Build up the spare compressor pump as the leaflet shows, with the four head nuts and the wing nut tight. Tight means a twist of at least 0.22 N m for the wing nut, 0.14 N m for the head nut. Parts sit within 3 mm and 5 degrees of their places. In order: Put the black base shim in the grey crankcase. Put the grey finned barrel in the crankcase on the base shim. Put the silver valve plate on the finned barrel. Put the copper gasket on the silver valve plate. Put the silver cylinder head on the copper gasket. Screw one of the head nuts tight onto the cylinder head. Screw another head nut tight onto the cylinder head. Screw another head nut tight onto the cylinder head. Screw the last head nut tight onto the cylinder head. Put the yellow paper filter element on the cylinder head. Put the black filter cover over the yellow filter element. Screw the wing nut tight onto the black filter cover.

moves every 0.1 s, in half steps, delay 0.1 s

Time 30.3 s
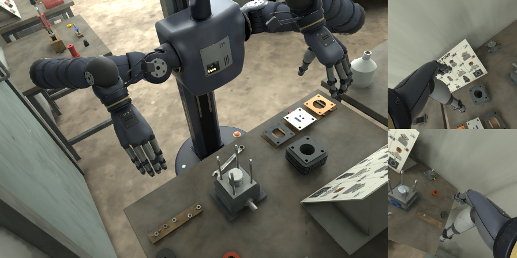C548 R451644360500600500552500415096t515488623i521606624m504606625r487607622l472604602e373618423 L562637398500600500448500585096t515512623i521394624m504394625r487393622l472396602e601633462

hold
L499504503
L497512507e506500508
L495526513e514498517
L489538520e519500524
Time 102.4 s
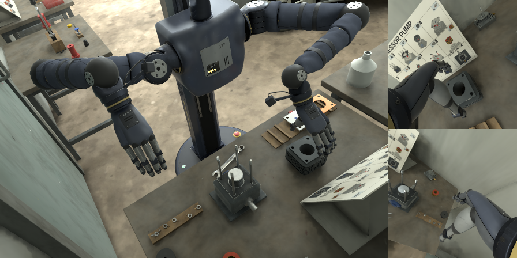C548 R451644360500600500552500415096t515488623i521606624m504606625r487607622l472604602e373619422 L563699397500600500452500588096t515521618i521386619m504385621r487384617l472388596e610639473

L502510503
hold
hold
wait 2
L500500500500502500500
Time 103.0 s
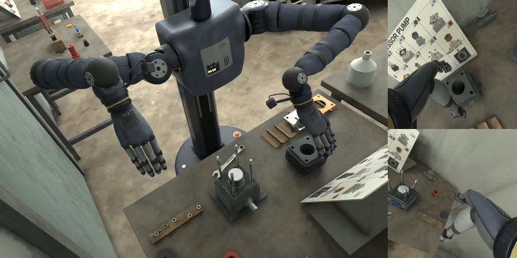C548 R451644360500600500552500415096t515488623i521606624m504606625r487607622l472604602e373619422 L563701398500600500452500588096t515521618i521386619m504385621r487384617l472388596e611640474

hold
hold
L500504500
L500508500
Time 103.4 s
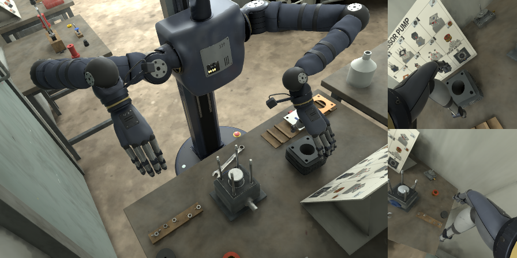C548 R451644360500600500552500415096t515488623i521606624m504606625r487607622l472604602e373619422 L563701398500600500453500588096t515521618i521386619m504385621r487384617l472388596e611641474

L502512499
L502516499
L501522502
L499526503
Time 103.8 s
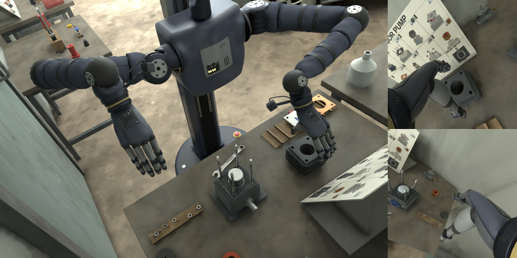C548 R451644360500600500552500415096t515488623i521606624m504606625r487607622l472604602e373619422 L563704398500600500453500588096t515521618i521386619m504385621r487384617l472388596e611642474

L501528502e498510497
L500528500
L500524500
L497520499
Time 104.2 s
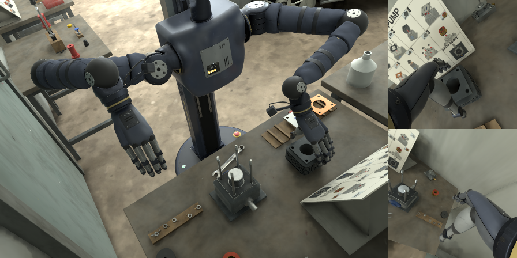C548 R451644360500600500552500415096t515488623i521606624m504606625r487607622l472604602e373619423 L564710398500600500453500588096t515521618i521386619m504385621r487384617l472388596e611645474

L498516501
L500510500
L500506500
hold
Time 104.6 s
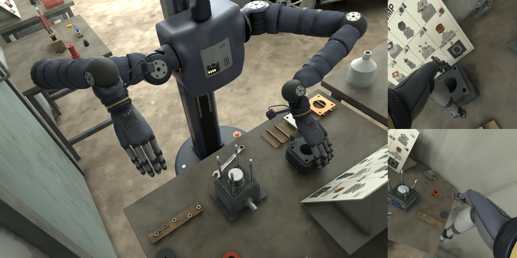C548 R451644360500600500552500415096t515488623i521606624m504606625r487607622l472604602e373619423 L563713398500600500453500588096t515521618i521386619m504385621r487384617l472388596e611647473

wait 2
Lt500493503i500506503m500506503r500505503l500504503
hold
Lt500495503i500505503m500506503r500505503l500504503
Lt500498502i500503502m500505502r500505503l500504503
